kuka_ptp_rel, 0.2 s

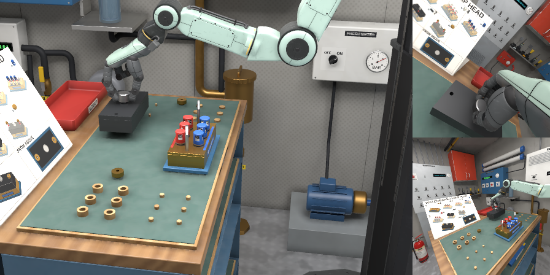R joints 14 17 91 -4 -70 6, 684 -141 107, 2 -1 -100, 94 -33 2, 25, tips 20 32 148, 31 75 150, 8 76 150, -13 52 67. Torso joints 820. Base. Camera 672 1443 720, -12 -90 -43, -99 13 1

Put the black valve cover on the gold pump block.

PTP_REL {A1 -0.13, A2 -0.13, A3 0.75, A4 -0.07, A5 -0.62, A6 0.08}
GRIP(10.2)
